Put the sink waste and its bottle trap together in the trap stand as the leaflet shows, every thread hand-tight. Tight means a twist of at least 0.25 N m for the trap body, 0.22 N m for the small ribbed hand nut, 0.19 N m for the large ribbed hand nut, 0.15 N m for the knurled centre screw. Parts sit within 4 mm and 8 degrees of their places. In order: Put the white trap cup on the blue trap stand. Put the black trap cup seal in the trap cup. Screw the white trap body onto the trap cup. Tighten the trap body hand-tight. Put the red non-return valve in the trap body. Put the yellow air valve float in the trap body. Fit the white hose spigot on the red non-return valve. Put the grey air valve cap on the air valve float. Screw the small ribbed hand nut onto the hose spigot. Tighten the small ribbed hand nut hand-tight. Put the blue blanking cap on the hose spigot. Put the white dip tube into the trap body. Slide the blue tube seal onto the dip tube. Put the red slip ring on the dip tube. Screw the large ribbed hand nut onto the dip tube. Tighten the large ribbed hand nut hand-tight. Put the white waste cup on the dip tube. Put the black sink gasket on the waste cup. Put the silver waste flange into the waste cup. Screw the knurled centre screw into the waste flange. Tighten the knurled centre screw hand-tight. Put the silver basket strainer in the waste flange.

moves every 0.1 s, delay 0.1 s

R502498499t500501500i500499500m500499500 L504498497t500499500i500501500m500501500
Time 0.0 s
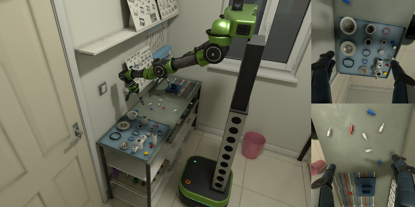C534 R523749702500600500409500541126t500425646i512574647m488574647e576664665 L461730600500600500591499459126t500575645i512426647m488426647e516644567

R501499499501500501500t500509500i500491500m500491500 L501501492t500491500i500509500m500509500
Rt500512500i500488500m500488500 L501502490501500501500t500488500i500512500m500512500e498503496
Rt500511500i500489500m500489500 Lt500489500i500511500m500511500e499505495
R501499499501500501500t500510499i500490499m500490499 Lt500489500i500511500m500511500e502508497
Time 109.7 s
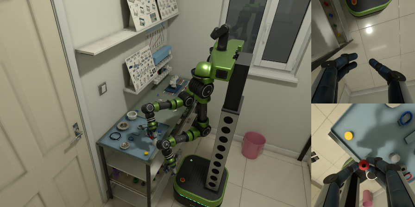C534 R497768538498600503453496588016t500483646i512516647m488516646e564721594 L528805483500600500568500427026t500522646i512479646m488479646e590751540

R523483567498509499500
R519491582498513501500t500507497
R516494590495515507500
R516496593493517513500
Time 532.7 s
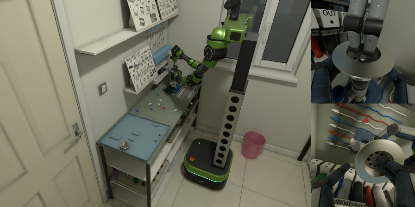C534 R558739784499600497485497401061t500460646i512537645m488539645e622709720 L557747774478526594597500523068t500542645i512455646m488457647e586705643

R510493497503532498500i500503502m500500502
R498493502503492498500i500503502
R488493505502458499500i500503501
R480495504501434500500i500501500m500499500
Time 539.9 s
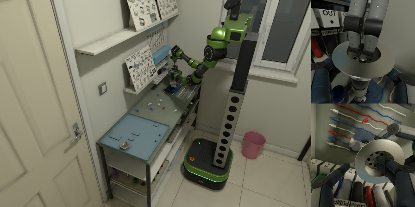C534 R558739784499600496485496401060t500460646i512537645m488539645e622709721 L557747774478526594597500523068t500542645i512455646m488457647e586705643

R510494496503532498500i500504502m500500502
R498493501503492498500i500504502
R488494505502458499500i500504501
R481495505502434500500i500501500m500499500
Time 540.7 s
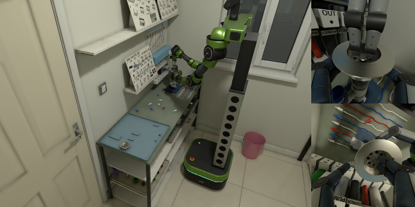C534 R555738784501600498516497401062t500460646i512540647m488539647e623710720 L557747775478526594597500523068t500542645i512455646m488457647e586705643

R491512497502471502500
R503512501501510502500
R515510504500544501500
R522510505500567501500
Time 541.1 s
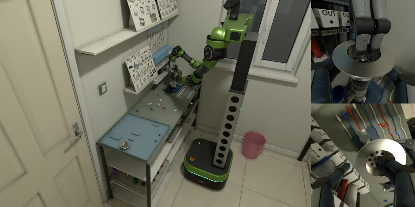C534 R551739783501600500558499419063t500460646i512540646m488540646e625711719 L557747775478526594597500523068t500542645i512455646m488457647e586705643

R525509503501578500500i500500501m500498501
R526508498502582500500
R525507494503580499500
R519500494503560498500i500502502m500499502
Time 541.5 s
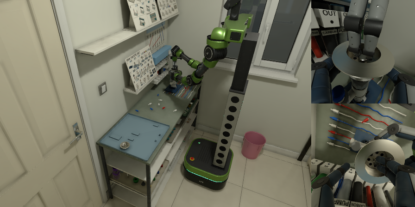C534 R558739784499600497485496401061t500460646i512537645m488539646e622709721 L557747774478526594597500523068t500542645i512455646m488457647e586705644

R510493496503532498500i500503502
R498491501503492498500i500503502
R488491505502458499500m500498501
R481492504501434500500m500499500 Lm500513498
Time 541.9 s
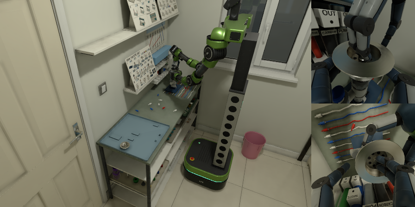C534 R561738783499600498444498417062t500460646i512539647m488539647e620708722 L557747775478526594597500523068t500542645i512455646m488457647e586705643

R477493502501424500500i500499499m500500499
R476494497501420501500
R476494494502423502500
R482496494502443502500
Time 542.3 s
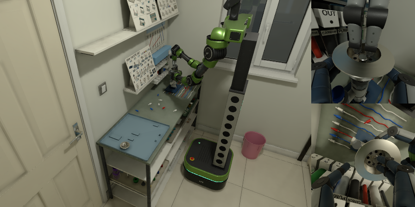C534 R555736784501600498516497401061t500460646i512539647m488538647e623710720 L557747775478526594597500523068t500542645i512456646m488457646e586705643

R490496496502467502500
hold
R499498499
hold
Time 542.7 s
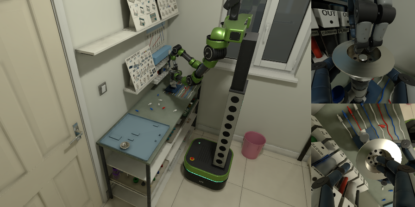C534 R551736783501600500560499420061t500460646i512539647m488539647e625711720 L557747775478526594597500523068t500542645i512456646m488457646e586705643

hold
R500504499
R500508498
R501515498
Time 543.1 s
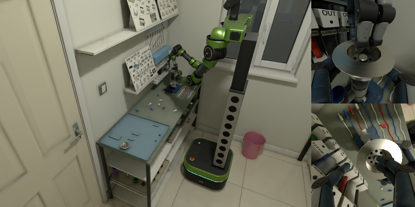C534 R550736783500600500562500421061t500460646i512539647m488539647e625711720 L557747775478526594597500523068t500542645i512456646m488457646e586705643

R502518499500503500500
R508515502500524500500
R516511505500548500500
R522510505500568500500
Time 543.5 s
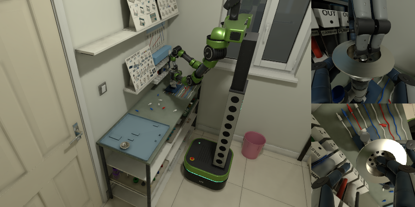C534 R551739783500600499557499418062t500460646i512539646m488539646e625711719 L557747774478526594597500523068t500542645i512456646m488457646e586705643

R525509503501578500500
R526508498502582500500
R525507494503579499500i500503502m500500502
R519500493504559498500i500504502
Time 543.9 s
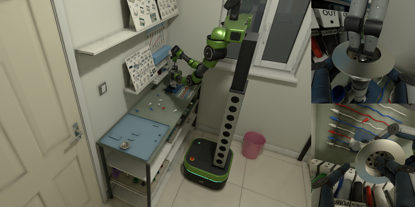C534 R558739784499600496485496401060t500460646i512536645m488538645e622709721 L557747774478526594597500523068t500542645i512455646m488457646e586705644

R510493496503531498500i500505502m500501502
R498493501503491498500i500505502
R487494505502457499500m500500501
R480495504501434499500i500501500
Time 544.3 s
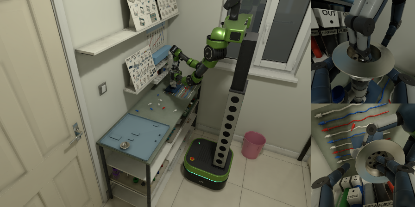C534 R562739783499600499444498417062t500460646i512540647m488539647e620708721 L557747775478526594597500523068t500542645i512456646m488457646e586705643

R477497501501424500500i500498499m500499499
R476497497501420501500
R476499494502423502500
R482506494502443502500
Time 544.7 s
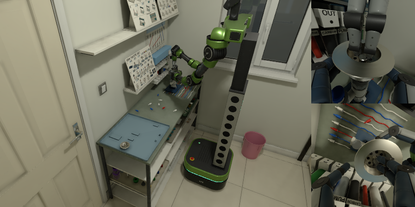C534 R555738784501600498516497401061t500460646i512539647m488539647e623710720 L557747775478526594597500523068t500542645i512456646m488457646e586705643

R491512497502470502500
R504512501501510501500
R515510505500544501500
R522510505500567501500
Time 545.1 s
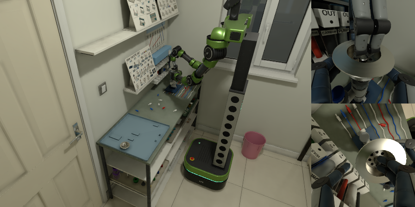C534 R551739783501600499556499417062t500460646i512540646m488539646e625711719 L557747774478526594597500523068t500542645i512456646m488457646e586705643

R525509503501578500500i500500501
R526508498502582499500
R525507494503579499500i500502502m500500502
R519500494504559498500i500503502m500500502
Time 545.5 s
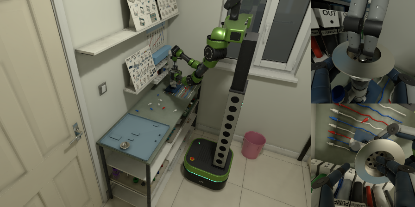C534 R558739784499600496485496401060t500460646i512537645m488539645e622709721 L557747774478526594597500523068t500542645i512456646m488457646e586705644

R510493496504531498500m500500502
R498493501503491498500i500504502
R488494505502458499500
R481495505501435500500i500501500m500499500
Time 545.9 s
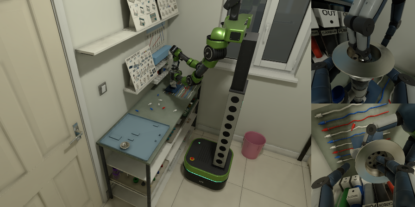C534 R561739783499600499444498417062t500460646i512539647m488540647e620708721 L557747775478526594597500523068t500542645i512456646m488457646e586705643

R477497502501424500500i500499499m500500499
R476497497501420501500
R476499494502422501500i500499499
R482506494502443502500
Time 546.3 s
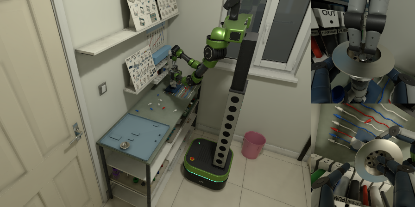C534 R555738784501600498516498401062t500460646i512539647m488539647e623710720 L557747775478526594597500523068t500542645i512456646m488457646e586705643

R491512497502471502500
R503512501501511502500
R515510504500544501500
R522510505500566501500
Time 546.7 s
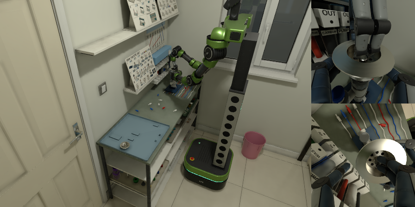C534 R551739783501600499556499417063t500460646i512540646m488540646e625711719 L557747774478526594597500523068t500542645i512456646m488457646e586705643

R525509503501577500500m500498501
R526508498502582500500i500501502
R525507494503580499500m500499502
R519500493504560498500i500502502m500499502
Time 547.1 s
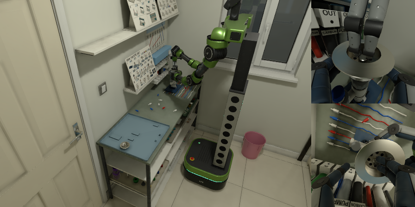C534 R558739784499600497486496401061t500460646i512537645m488539645e622709720 L557747774478526594597500523068t500542645i512456646m488457646e586705644

R510493496503532498500i500503502
R498492501503492498500i500503502
R488492505502458499500i500504501
R481492505501435500500i500501500
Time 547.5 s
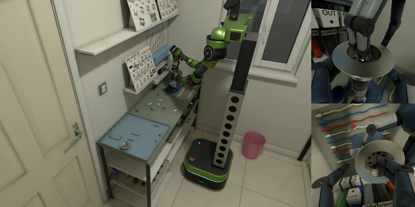C534 R561738783499600499444498417062t500460646i512539647m488539647e620708721 L557747775478526594597500523068t500542645i512456646m488457646e586705643

R477493502501424500500i500499499m500500499
R476493497501420501500
R476494494502422502500
R482495494502443502500m500501500
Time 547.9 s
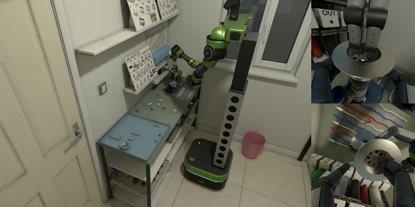C534 R555737784501600498516498401061t500460646i512539647m488538647e623710720 L557747775478526594597500523068t500542645i512456646m488457646e586705643

R489496496502467502500
hold
hold
hold
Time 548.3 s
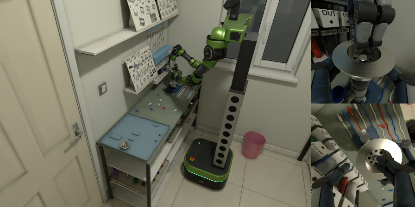C534 R550736783501600500561500421061t500460646i512539647m488539647e625711720 L557747775478526594597500523068t500542645i512456646m488457646e586705643

R501499499
hold
R501498499
R501491499
R500484498
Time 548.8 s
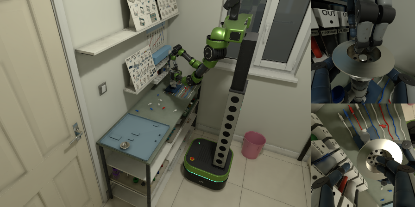C534 R550736783500600500562500421061t500460646i512539647m488539647e625711720 L557747775478526594597500523068t500542645i512456646m488457646e586705643

R500485498
R500490498
hold
hold
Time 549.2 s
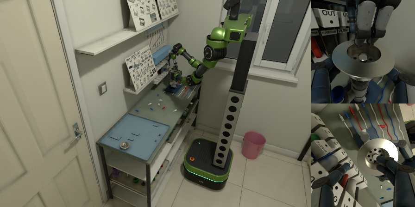C534 R550732783500600500562500421061t500460646i512539647m488539647e624710721 L557747775478526594597500523068t500542645i512456646m488457646e586705643

hold
hold
R501499498t500508500i500492500m500492500
R502499497500499500500t500512500i500488500m500488500
R503499496t500512500i500488500m500488500
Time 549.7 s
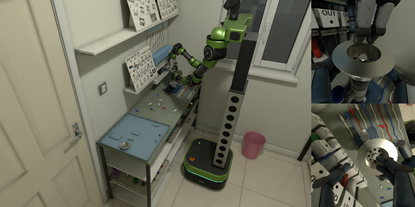C534 R550731783500600500562500421055t500464646i512536647m488536647e624710721 L557747775478526594597500523068t500542645i512456646m488457646e586705643

R503499496t500512500i500488500m500488500
R504499495t500513500i500487500m500488500
R504499494t500513500i500487500m500488500
R505499493t500512500i500487500m500487500
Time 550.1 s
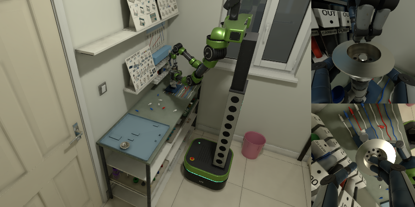C534 R551731782500600500562500422025t500479646i512521647m488521647e625711720 L557747775478526594597500523068t500542645i512456646m488457646e586705643

R505499493500499500500t500503499i500497499m500497499
R505499493t500508497i500494498m500494498
R505500493t500502499i500498499m500498499
R505499493500499500500t500507498i500494499m500495499
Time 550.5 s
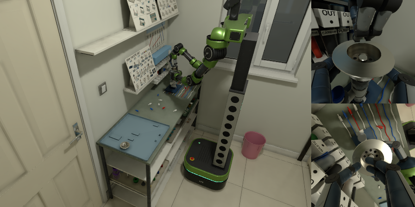C534 R553731780500600500563500422007t500488644i512512646m488513646e626712719 L557747775478526594597500523068t500542645i512456646m488457646e586705643

R505499493t500508497i500492498m500493498
R505499493t500510496i500491497m500491497
R505499493500499500500t500497502i500502501m500502501
R505499493t500493503m500503502
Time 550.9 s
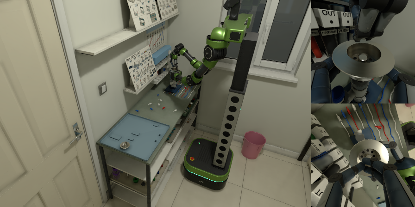C534 R554731778500600500564500423000t500496642i512505644m488506644e627712718 L557747775478526594597500523068t500542645i512456646m488457646e586705643

R505499493t500493503
R505499494
R504499495
R504499495500499500500
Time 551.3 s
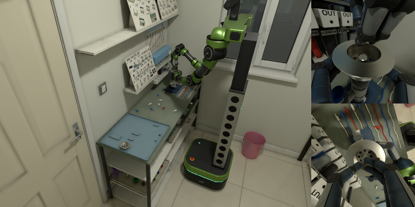C534 R556731777500600500564500423004t500489645i512510646m488510646e629713716 L557747775478526594597500523068t500542645i512456646m488457646e586705643

hold
R502499496
hold
hold
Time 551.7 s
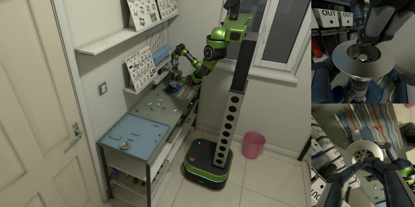C534 R556731776500600500565500424004t500489645i512510646m488510646e630714716 L557747775478526594597500523068t500542645i512456646m488457646e586705643

hold
R501504499
R501508499
R501511499
R500512499
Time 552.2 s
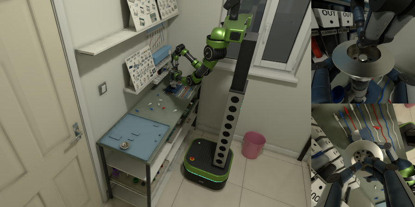C534 R556732776500600499565500424004t500489645i512510646m488510646e630714715 L557747775478526594597500523068t500542645i512456646m488457646e586705643

R500512499501501499500
R500512498
R500509498
hold
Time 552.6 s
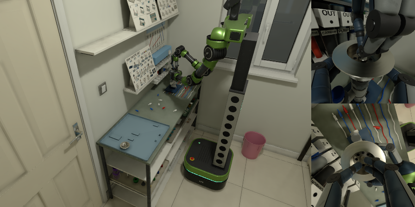C534 R557736776501600500564500423004t500489645i512510646m488510646e631714714 L557747775478526594597500523068t500542645i512456646m488457646e586705643

hold
hold
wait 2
R500501499
R500503499
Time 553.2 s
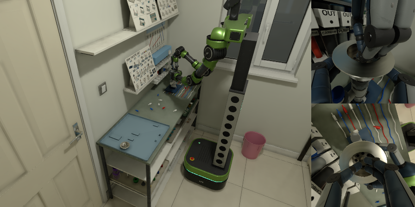C534 R556738776501600500564500423004t500489645i512510646m488510646e632715714 L557747775478526594597500523068t500542645i512456646m488457646e586705643

R500504499
R501505499
R501505499
R501506498m500501501
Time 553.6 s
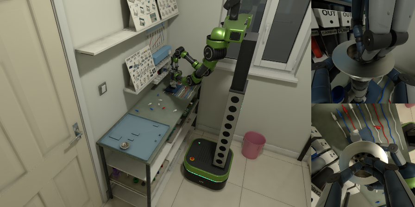C534 R556739776501600500564500423004t500489645i512510646m488509646e632715714 L557747775478526594597500523068t500542645i512456646m488457646e586705643

hold
Ri500501501
Rm500502501
hold
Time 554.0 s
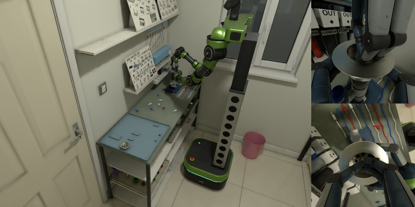C534 R556739775501600500564500423003t500489645i512509646m488509646e632715714 L557747774478526594597500523068t500542645i512456646m488457646e586705643

R501505499i500502501m500503502
hold
Rt500503501i500497501m500499502
Rt500504500i500495500m500497501
Rt500504500m500496501
Rt500501499i500498499m500501500
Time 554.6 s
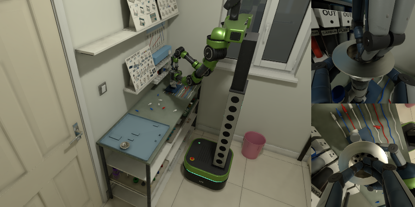C534 R556739775501600500564499423000t500491646i512507647m488507646e632715714 L557747774478526594597500523068t500542645i512456646m488457646e586705644

Rt500506497i500495497m500497498
hold
Ri500495498
Rm500499500
hold
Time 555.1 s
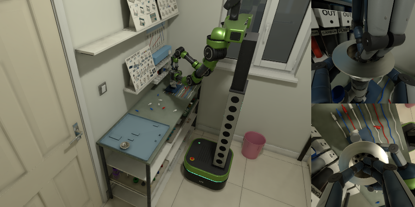C534 R556739776501600500564500423000t500492645i512508647m488505645e632715714 L557747774478526594597500523068t500542645i512456646m488457646e586705643

hold
R500500499
hold
hold
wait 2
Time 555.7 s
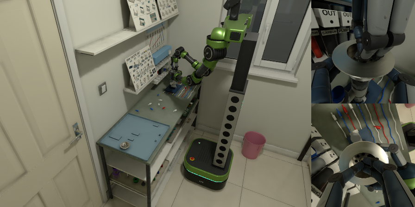C534 R556739776501600500564499423000t500493645i512508647m488505645e632715714 L557747775478526594597500523068t500542645i512456646m488457646e586705643

R500499499
hold
R500499499
hold
Rt500502499i500494497m500498499
Rt500503499i500493497
Rt500504498m500497499
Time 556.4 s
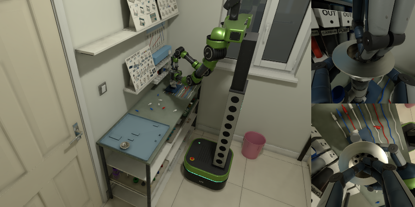C534 R556739776501600500564499423000t500495643i512507647m488505645e632715714 L557747775478526594597500523068t500542645i512456646m488457646e586705643

Rt500505498i500493497m500497499
Rm500496499
Rt500506497i500494497m500495498
Rt500505498i500495498m500496499
Rt500499500i500500499m500501500
Rt500494502i500505501m500505501
Rt500493502i500506501m500506501
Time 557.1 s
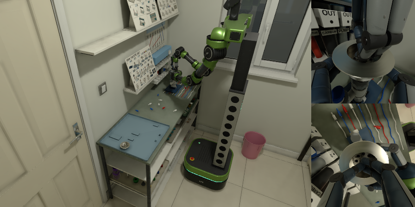C534 R556739776501600500564500423000t500495643i512504645m488505645e632715714 L557747775478526594597500523068t500542645i512456646m488457646e586705643

Rt500494502
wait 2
Rm500501501
hold
Rm500502501
hold
Rm500502501
hold
R501499498
R501497498
R501496498m500503501
